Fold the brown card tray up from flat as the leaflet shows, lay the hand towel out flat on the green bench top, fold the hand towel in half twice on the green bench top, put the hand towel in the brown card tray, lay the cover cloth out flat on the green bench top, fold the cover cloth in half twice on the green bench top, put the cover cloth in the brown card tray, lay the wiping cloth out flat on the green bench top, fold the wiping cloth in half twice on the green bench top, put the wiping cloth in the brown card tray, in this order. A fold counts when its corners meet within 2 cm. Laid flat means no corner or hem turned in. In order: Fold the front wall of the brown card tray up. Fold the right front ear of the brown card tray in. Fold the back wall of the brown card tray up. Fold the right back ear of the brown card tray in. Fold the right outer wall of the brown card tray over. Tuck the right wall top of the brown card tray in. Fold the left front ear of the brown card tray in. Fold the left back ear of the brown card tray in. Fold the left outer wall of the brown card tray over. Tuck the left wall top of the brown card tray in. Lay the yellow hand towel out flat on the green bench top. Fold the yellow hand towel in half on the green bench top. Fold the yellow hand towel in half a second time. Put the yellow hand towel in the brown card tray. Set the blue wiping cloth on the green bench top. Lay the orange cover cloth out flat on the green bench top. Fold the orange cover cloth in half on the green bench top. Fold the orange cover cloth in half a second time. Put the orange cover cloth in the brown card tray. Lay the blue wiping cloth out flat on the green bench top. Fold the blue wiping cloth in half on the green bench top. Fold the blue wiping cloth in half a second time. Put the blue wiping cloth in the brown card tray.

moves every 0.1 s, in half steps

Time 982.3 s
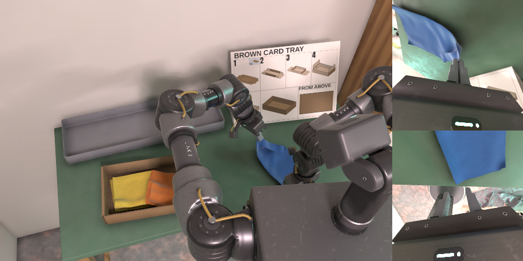C552 R579788407500600500587500550037e625687432 L554781461543590497444529577002e481697422

hold
hold
R493502505500496500500
R485506511500492500494
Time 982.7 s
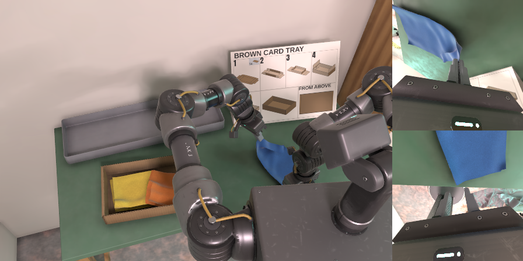C552 R579788407500600500586500551032e624688432 L554781461543590497444529577002e481697422

R483508514500490500500
R484508515500488500497
R484508515500488500500
R485508514500490500500
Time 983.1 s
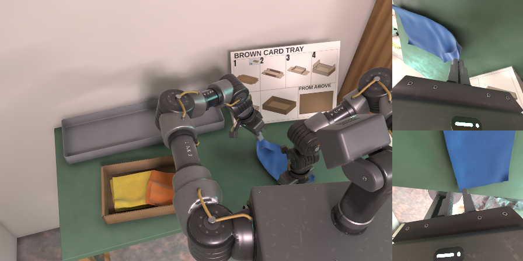C552 R575790411500600500581500558023e622689432 L554781461543590497444529577002e481697422

R491504508500494500500
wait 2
R500500500
hold
R503504503502498501500
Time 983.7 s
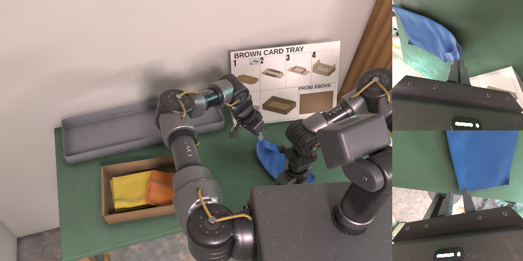C552 R574790411500600500580500560023e621689432 L554781461543590497444529577002e481697422

R513510506500496500500
R516516506
R510518504
R503518503 L500500500
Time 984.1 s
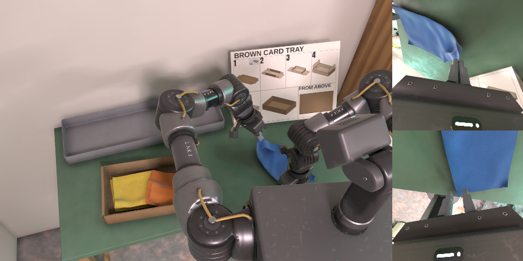C552 R576793412500600500579500561023e623691432 L554781461543590497444529577002e481697422

R500516500
R498512499502500501495
R498508499
R501504498500500500490
